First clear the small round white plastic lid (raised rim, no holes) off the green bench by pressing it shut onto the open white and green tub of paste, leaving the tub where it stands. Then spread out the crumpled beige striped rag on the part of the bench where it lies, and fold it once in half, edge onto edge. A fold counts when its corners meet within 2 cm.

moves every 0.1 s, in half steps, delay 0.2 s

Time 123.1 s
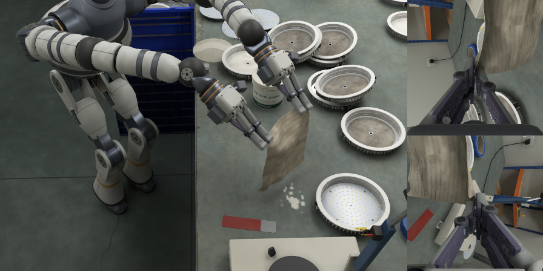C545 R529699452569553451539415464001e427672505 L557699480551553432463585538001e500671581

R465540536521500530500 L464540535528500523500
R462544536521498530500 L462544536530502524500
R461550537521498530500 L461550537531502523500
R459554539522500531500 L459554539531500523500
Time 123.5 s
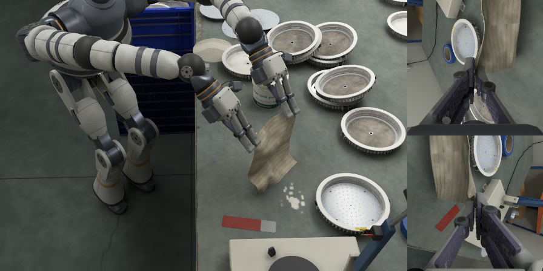C545 R523707459557571460554430453001e426671505 L550707487542572444451570553001e500670581

R459558541522500531500 L458558540531500523500
R459560541522500531500 L456560541528500523500
R458564543522500531500 L455564543528500523500
R456564544521500530500 L456564544530500522500
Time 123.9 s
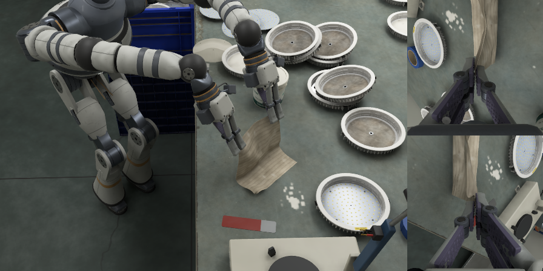C545 R514719467541587472567451444001e427673505 L541719495529587460442549565001e499672580

R458564543520500528500 L456564541529500520500e502528490
R459560539520500528500 L458562537526500520500
R464558535517500525500 L464560535523500517500
R470552529513500521500 L470554529520500514500
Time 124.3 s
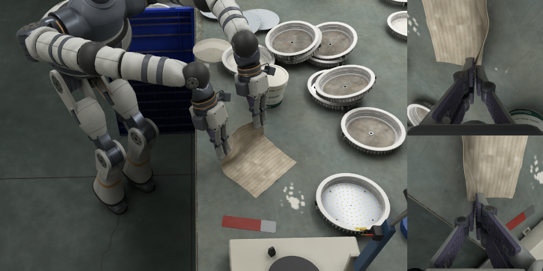C545 R505733476520597487575476439001e429677506 L532733504514597480436525573001e500676579

R477544523512500516500 L476542521515500511500
R485532516509502510511 L484532515511500509510
R491518508 L492516509
R497506503500500503500
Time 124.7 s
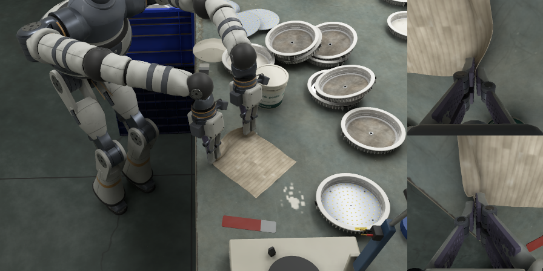C545 R501741480511599493577487437001e431682506 L528741508508599489435514575001e500681578

R500500500
hold
hold
R499498501500500500505 L500500500500500500506
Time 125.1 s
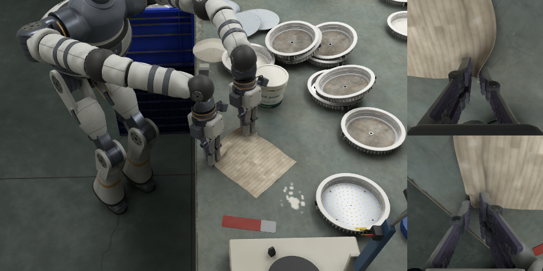C545 R501742481510599493577488437012e431682507 L527741508507599489435513575012e500681578

R494494505503502503500 L494494505504496502500
R488486511504506504507 L488488511505494503507
R485480516505508506500 L484482515507492505500
R482478519505510509505 L482480519508490506505
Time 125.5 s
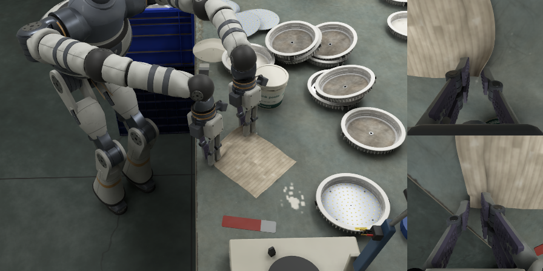C545 R499740482508599494576490436025e430681506 L526740509506599492433510574025e499680578

R481482517505508509500 L482480519508492506500
R484484515504506507500 L485484516507494505500
R491490508504504504500 L491490508505496503500
L497496503
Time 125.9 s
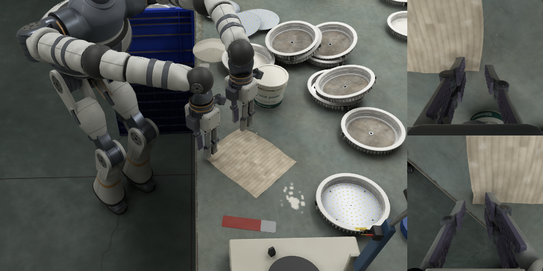C545 R496736485503600497572496431030e429678506 L522736513503600497429504570030e500677579

hold
hold
hold
R503512500500502500500 L503512497
R508524501500504500500 L506526498500502500500
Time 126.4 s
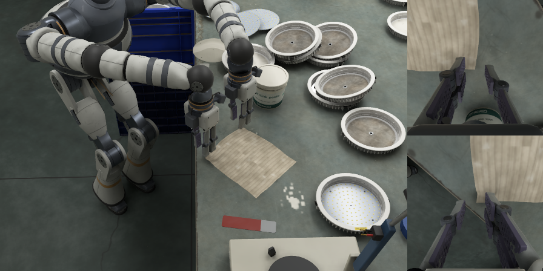C545 R496736486502600498572497430030e430678506 L522736513502600498428503569030e499677578

R508532501 L507534499500504500500
R508532501 L506532500
R504526499 L501524499
R501518499500502500494 L501518499500500500494
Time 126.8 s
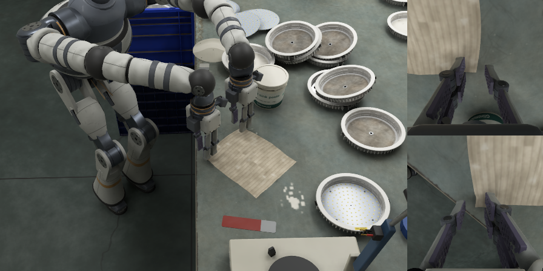C545 R497741486502600498571498429030e432682508 L523741513502600498429502571030e499680578

R501510499 L501510499
R501504499500500500488 L503504497500500500488
hold
R501504499500500500492 L503504497500500500489
